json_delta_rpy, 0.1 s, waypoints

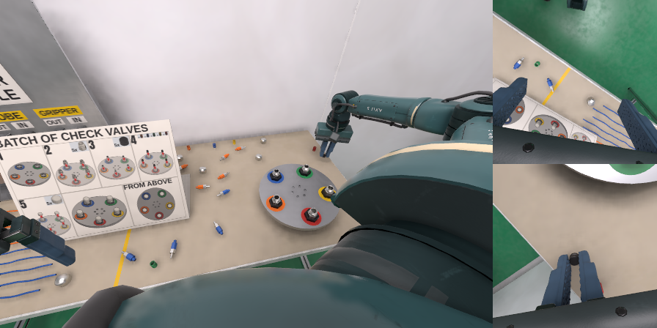R 373 -600 56, 0 0 -100, 70 71 0, 12. L 312 164 266, 0 0 -100, 0 100 0, 110. Base. Head -34 45. Camera 97 -46 533, 59 -40 -70, -56 -83 0

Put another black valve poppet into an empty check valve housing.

{"right": {"position": {"x": -14.3, "y": 14.6, "z": 29.0}, "rotation": {"roll": 0.1, "pitch": -0.1, "yaw": 0.3}, "grip": 0.09}, "left": {"position": {"x": -0.2, "y": 0.1, "z": 0.1}}, "base": {"forward": 0.0, "left": -0.1, "turn_left": 0.0}, "head": {"pan": 0.7, "tilt": 0.0}}
